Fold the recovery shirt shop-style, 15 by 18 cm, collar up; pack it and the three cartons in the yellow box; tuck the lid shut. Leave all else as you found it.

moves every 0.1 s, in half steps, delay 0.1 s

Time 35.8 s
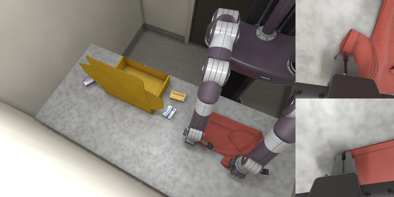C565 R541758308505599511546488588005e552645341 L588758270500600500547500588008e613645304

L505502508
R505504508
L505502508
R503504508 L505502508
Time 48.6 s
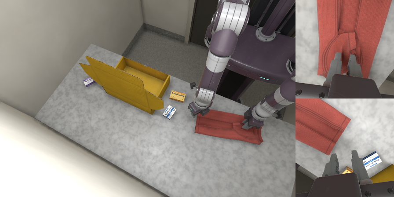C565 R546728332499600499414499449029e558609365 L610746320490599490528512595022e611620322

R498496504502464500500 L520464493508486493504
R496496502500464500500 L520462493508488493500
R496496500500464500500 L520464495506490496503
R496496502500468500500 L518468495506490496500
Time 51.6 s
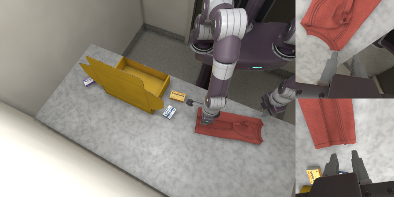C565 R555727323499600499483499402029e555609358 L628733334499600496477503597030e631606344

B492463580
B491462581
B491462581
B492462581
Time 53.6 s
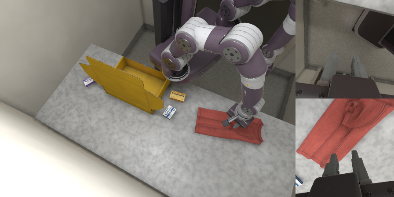C565 R587727318500600499564499423029e560609341 L625733381502600497411503546030e620606390

R502498500 L498498498
R504500498500498500503 L496498494498498500504
R510500495502494500500 L493500486
R515502491502492498495 L490500479496498500500
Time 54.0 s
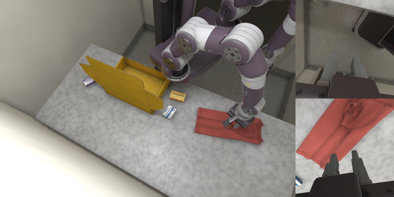C565 R587727318500600499564499423031e561609341 L625733380502600496411503545034e620606390

R519504487502490498500 L490500469494496498500
R523506484502488498489 L489500461492494499500
R527510484504484498500 L485500455490494499500
R533512482504482498496 L482500449490494499505
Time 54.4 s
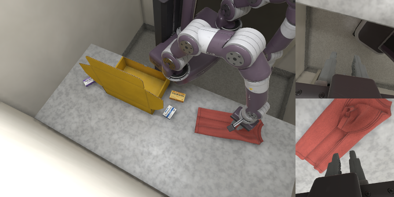C565 R592728315501600501570500428021e563612339 L623733373503600493410506543034e617607387

R539516481504480498500 L480502445490492499500
R541522483504480498496 L480504443488492499500
R539522481504478498500 L480504445488492499500
R535522481504478496497 L480504445488492499500
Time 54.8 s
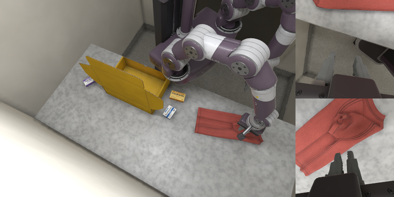C565 R600732310501600505580502439013e568619335 L620734361505599485408510537039e612608383

R533522484504480496500 L478504445486492499500
R531526486504480496500 L478506447484492499504
R533528490502480496500 L478512447482494501500
R535530491502482496500 L478522445482496501497
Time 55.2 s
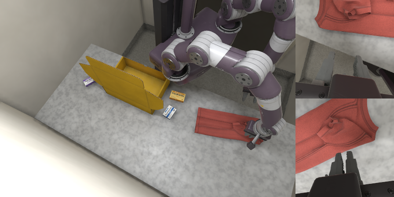C565 R608738306502600509588502453010e573627331 L615735349507597476406514530043e607612379

R536534493504482496500 L478530445480498501500
R532536494504482496497 L480534449478498500500
R524538498502482496504 L483534455480496499500
R516536501502484496500 L487532463482496501500
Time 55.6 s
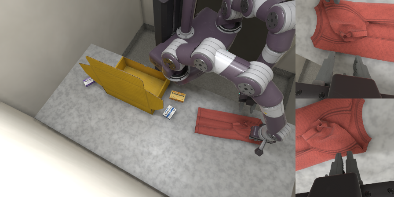C565 R615745304503599512594502467004e577638328 L611742336507592463405517525040e604620372

R506534504 L494532472
R500530506500498498500 L499530480
R500524506 L501524486
R500518504 L503518492
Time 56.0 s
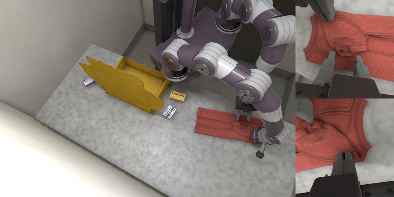C565 R618753304503599514597500474004e579645327 L609749329507590456404519522040e603629367

R498512504 L504512496498500500500
R498506502 L502506498
hold
L500500502
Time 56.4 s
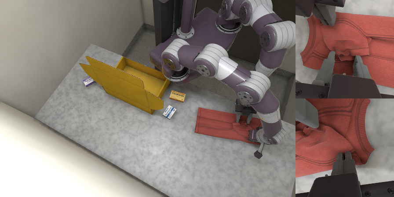C565 R618757305504599514597500474004e580648327 L610752327507589455404519522040e603632365

hold
hold
L500500496506500500503
L501502492512500501500
L501504490512500503495
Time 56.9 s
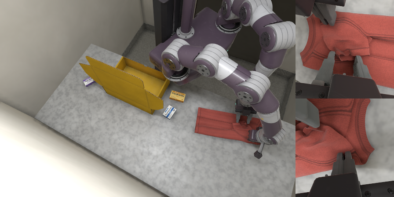C565 R618757305504599513597500474004e580648327 L610753327507590457404518522043e603633365

L501502492512500503500
L502500498
L500500502502500500500
hold
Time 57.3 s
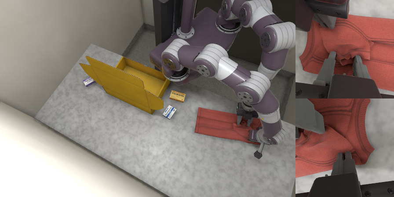C565 R618757305504599513597500474004e580648327 L610754325506593464404515523038e604633365

L498498502500500500492
hold
L500498500
hold
L500498502
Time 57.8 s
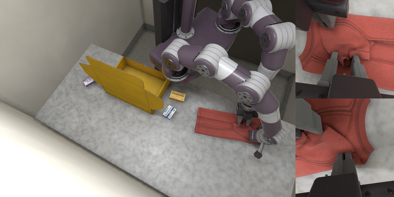C565 R618757305504599513597500474004e580648327 L610754325506593465404515524030e604633365

L500498502500500500492
hold
L500498502
hold
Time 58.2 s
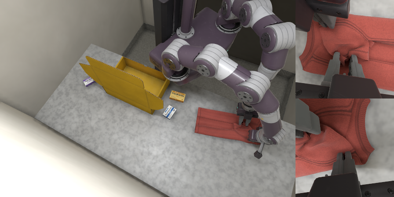C565 R618757305504599513597500474004e580648327 L611754325506593465404515524022e604633365

L500498502500500500492
hold
hold
L498498502
L498498502500500500494
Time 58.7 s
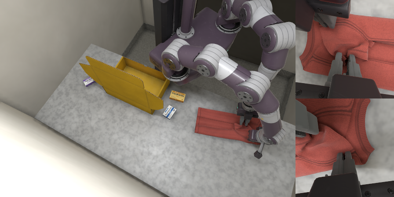C565 R618757305504599513597500474004e580648327 L611754325506593465404515524014e604633365

hold
L500498502500500498503
hold
hold
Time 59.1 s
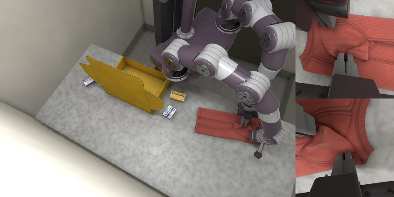C565 R618757305504599513597500474004e580648327 L611754325506593465404515524008e604633365

hold
L500498502500500500495
hold
hold
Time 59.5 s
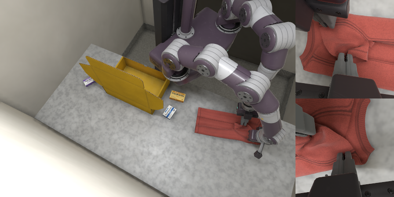C565 R618757305504599513597500474004e580648327 L611754325506593465404515524002e604633365

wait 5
L500498504
hold
hold
hold
L500500504498500500500
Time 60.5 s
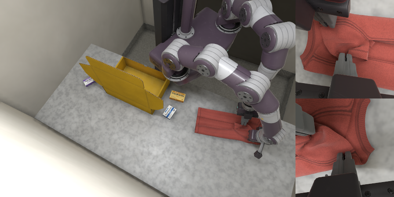C565 R618757305504599513597500474004e580648327 L611753325506593465404515524002e604633365

L503498508
L505498514496500498500
L507496520
L507496520496500498500
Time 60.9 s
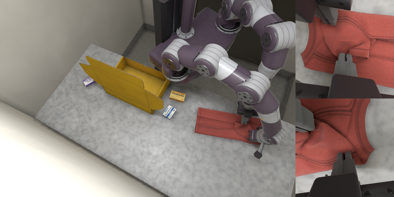C565 R618757305504599513597500474004e580648327 L612754327507593463404516523002e604633365

L507496520496500498500
L507498520496500498500
L507498520496500498500
L505496516496500498500
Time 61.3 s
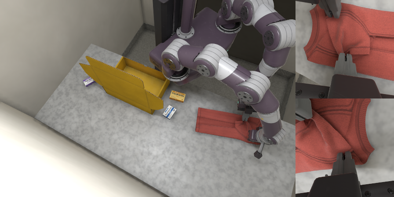C565 R618757305504599513597500474004e580648327 L613753331508591460404518523002e606632366

L503498512
L500498506
hold
hold
hold
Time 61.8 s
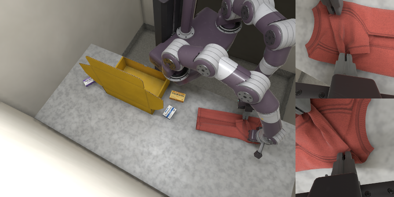C565 R618757305504599513597500474004e580648327 L614753333508591459404519523002e607632367

L498500498
L498500494
L497502490
L495502486
L495500488
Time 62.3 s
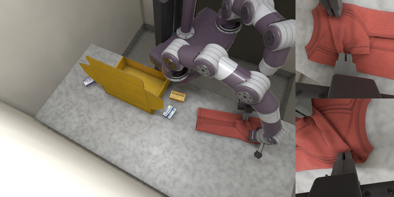C565 R618757305504599513597500474004e580648327 L614753331508591459404519523002e607632366

L497500492498500500500
L498500496
hold
hold
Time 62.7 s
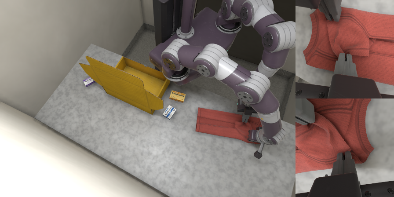C565 R618757305504599513597500474004e580648327 L613754329508591459404519523002e606633366

hold
R500496502 L500496502500500500508
R500492502 L500496502500500500518
R498492502
R498490502500500500505 L500496504500500500503
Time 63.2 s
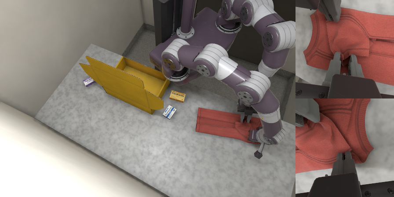C565 R618756305504599513597500474004e580647327 L613753329508591459404519523020e606633366

R496482500 L498488506502500500500
R496474500500500500503 L497480510504500500504
R496470498 L497476512504500502500
R496470498500500500503 L497474514504500502503
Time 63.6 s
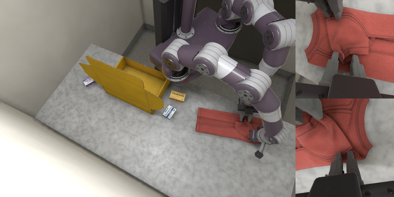C565 R617753304504599513596500474012e579644327 L613751330508591460404518523027e605631367

R496470498 L497476514504500502500
R496472498 L497478510504500500500
R498482500 L498486506
hold
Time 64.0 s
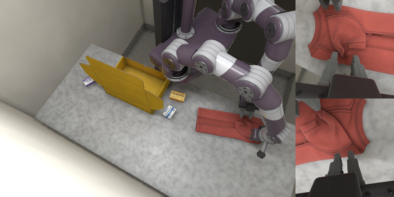C565 R617746304504599513596500474015e577639327 L612746332507593463404517523030e605625369

L500498502
hold
R498496502
R498488502e502492500 L498490502e502492498
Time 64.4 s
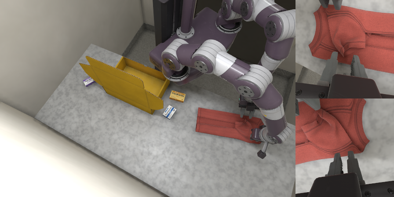C565 R617746304504599514597500474015e577639327 L612746332507593463404517523030e605625369

R498474502e502478500 L498474502e502476498
R500460502e502464500 L500458502e504462496
R500450502e500454500 L500450502e502452500
R498444502e498450502 L498444502e500448504
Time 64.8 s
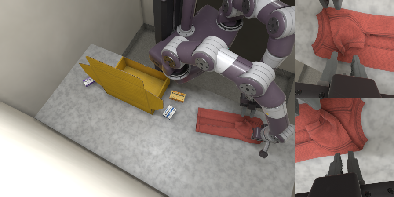C565 R616741304504599513596500474015e577634327 L612740332507593463404517523030e605619369

R498448502e498454500 L498448502e500452504
R500454502e502460500 L498456502e502460500
R500462502e502466500 L500462502e504464498
R500470502e504472498 L500470502e504472494
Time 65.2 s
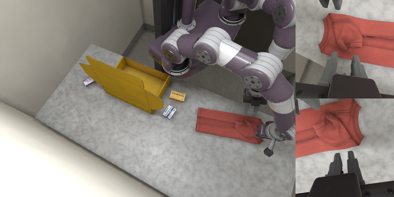C565 R616730304504599513596500474015e577623328 L612730332507593463404517523030e605608370

R498484502 Le504486494
hold
hold
hold
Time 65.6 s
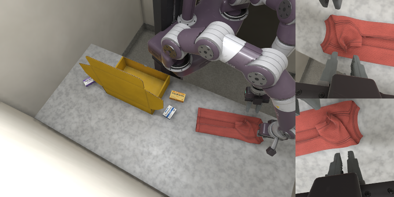C565 R616726304504599514596500474015e577619327 L612726332507593463404517523030e605605369

hold
R494498502498500500504 L494498504502500502500
R484498505498500500503 L488498507504500502504
R470498506498500500500 L477500512506498504500
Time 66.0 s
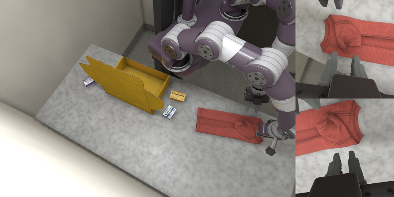C565 R615726304504599513597500474019e577619327 L612726333507593464404516524033e605605369

R456496507496498500504 L465504517510498505500
R439496510496498500500 L453506521516500505500
R423496512494498500504 L446508526519500507500
R413500514494498502500 L442510528519500507500
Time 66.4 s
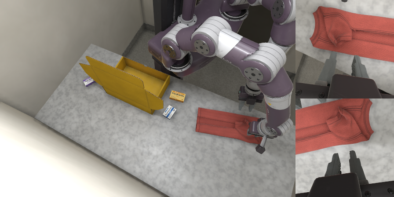C565 R604726305504599510597499475025e573613328 L604727336504596473403510524034e600604368

R409506517494498502504 L440512528519500507505
R409518517494500502500 L440512524516498505500
R413528516494500504500 L439514522514498503500
R417536518496500506500 L437514521512500503497
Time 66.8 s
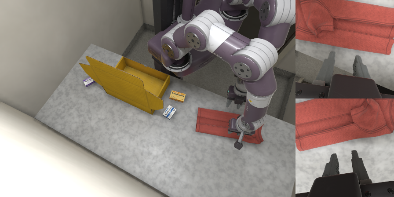C565 R585729308503600506597499475029e565608327 L591730342500599486403503524039e592606367

R419542518496500506503 L437514517510500501500
R421542520 L437518515510500501500
R423538522498500502500 L437522513510500501500
R427534521496500502500 L435528513508500501500
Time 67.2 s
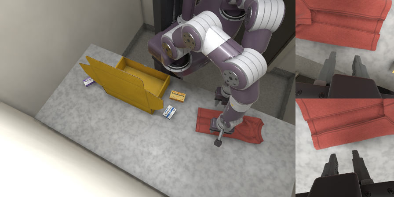C565 R567738312500600504597501475032e559612323 L577735345499600495403500524036e582609366

R433530521496498502503e482522467 L435530513504502500500e474516498
R439524520496498502500e483520461 L439532512504502500500e450534504
R449520520496500500500e480518469 L443532510e472522500
R461516517e477518482 L451528510502500500500
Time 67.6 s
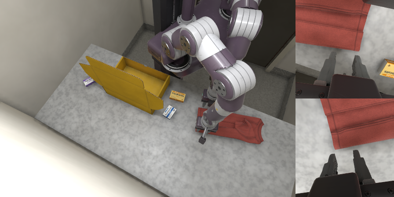C565 R553744316499600502597501476035e553617317 L563742347499600499403500524036e571616366

R471512512498500498500e479514485 L461522509
R481508509 L474516508
R490502505498502500500 L484508505
R496500502 L494504504
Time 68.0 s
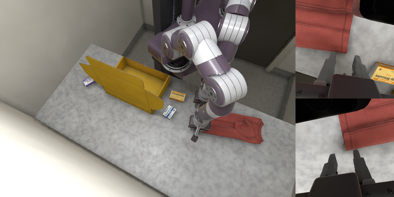C565 R547747317500600500597500476035e549620314 L556747349500600500403500524036e563622366

hold
hold
hold
R502500502500498498500 L500500502500500498500
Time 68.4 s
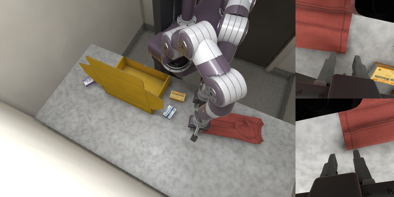C565 R547747317500600500597500475035e549620314 L555747349500600500403500524036e563623366

R504502502 L502502502498500496500
R504506502498500494500 L504506502498500494500
R506508504497500492500 L506508502497500492500
R508512503497500490500 L506512502497498490500
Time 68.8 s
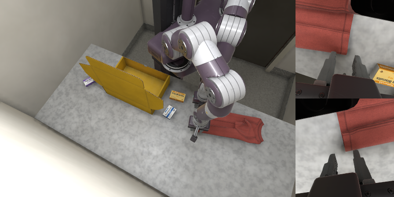C565 R548749317503600499597497476035e548621313 L556748349503600499403503525036e562623367

R508512501497500490500 L506512502497498490500
R506506504497500492500 L504506502
R502500504
hold
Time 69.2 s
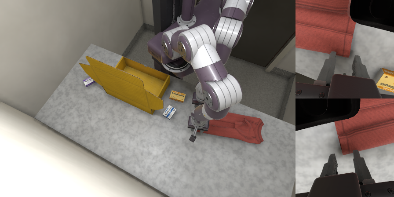C565 R549751317509600498597491476035e547624312 L557751349508600498403508523036e560626367

hold
R502502502500500498500 L500504504500500496500
R504510502498500494500 L502512504497500492500
R502516502497500492500 L504518504497500492500
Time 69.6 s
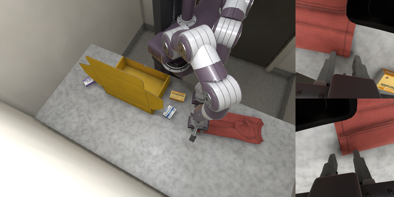C565 R549751317510599497597489476035e547625312 L557751349510599498403510524036e560627367

R500518502498500494500 L502518502498500494500
R500518502500500496500 L500518502
R500518504500500498500 L500518502500500498500
R502514502498500498500 L500516504500500498500
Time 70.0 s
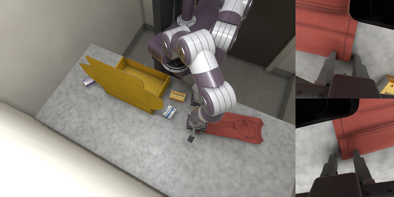C565 R549756317514599497596485476035e545630310 L558756349514599497404514523036e558631368

R500508502 L500510504
R500504502
L500502502498500500500
hold
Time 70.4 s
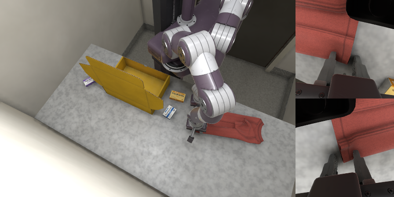C565 R550758317515599496596485476035e545632310 L558758349515599496404515523036e557634368

hold
R500502502500500498496 L500502502500500500495
hold
R502500502
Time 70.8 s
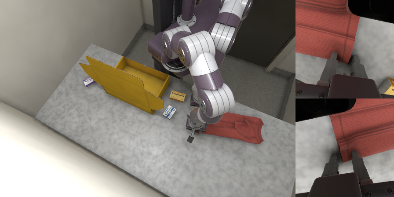C565 R550758317515599496596484477031e544632309 L557758349514599496404515523031e557634368

R502500502500500500496 L504500500500500498496
hold
hold
R502500502
hold
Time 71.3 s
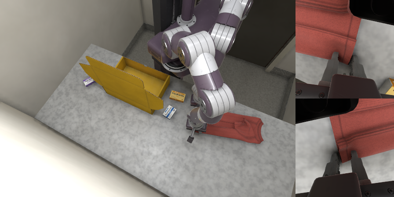C565 R550758317515599496596484477027e545632310 L558758349515599496404515524027e557634368

hold
R502500502500500500495 L502500500498500500495
hold
R504500502 L502500502
hold
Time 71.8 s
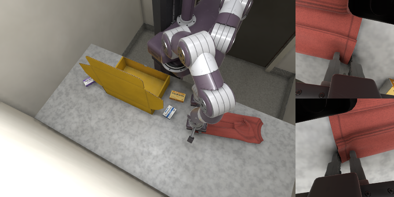C565 R550758317515599496596485477022e545632310 L558758349515599496404515523022e558634368

hold
R500500502500500500496 L502500504500500500496
hold
R502500502 L502498502
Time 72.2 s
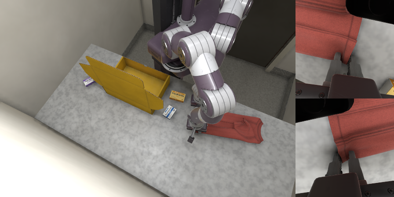C565 R550758317515599497596485477018e545632310 L558758349515599496404515523018e558634368

hold
R502500500
R502500502498500500495 L500500502500500500496
L502500502
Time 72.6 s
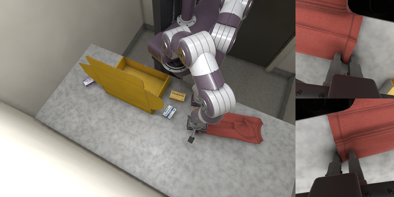C565 R550758317515599496596485476014e545632310 L558758349515599496404515523014e558634368

R502500502 L502500502500500500497
L500500502500500500493
L500500502
L500500502500500500508
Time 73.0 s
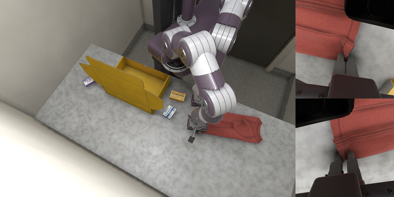C565 R551758317515599496596485477014e546632310 L558758348515599496404515523006e558634368

R500500502500500500496 L500500502500500500504
R502500502 L502500504
hold
hold
